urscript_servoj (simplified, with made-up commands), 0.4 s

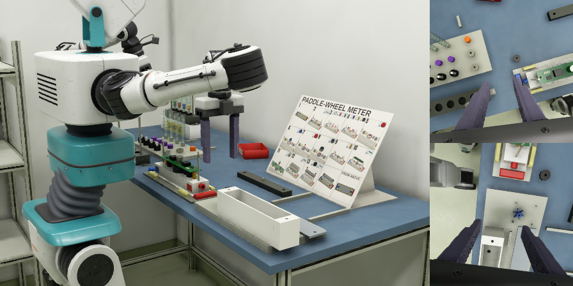R joints 118 60 -106 132 -75 87 -18, 328 -227 164, 0 -1 -100, 100 -4 0, 76. L joints 103 72 -72 134 99 -97 53, 373 262 250, 33 -6 -94, -18 -98 0, 44. Torso joints 386. Base. Camera -457 -1385 550, 54 81 -24, 83 -55 -1
right: servoj([2.0517, 1.0390, -1.8575, 2.3011, -1.3097, 1.5226, -0.3120])
right: rq_move(104)
left: servoj([1.7969, 1.2490, -1.2591, 2.3338, 1.7197, -1.6971, 0.9246])
left: rq_move(168)
set_torso([0.386])
set_base([0.000, 0.000, 0.0000])

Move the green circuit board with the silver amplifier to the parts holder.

right: servoj([2.0154, 0.6834, -1.7922, 2.1815, -1.2498, 1.4334, -0.0943])
right: rq_move(132)
left: servoj([1.7966, 1.2502, -1.2586, 2.3340, 1.7204, -1.6959, 0.9237])
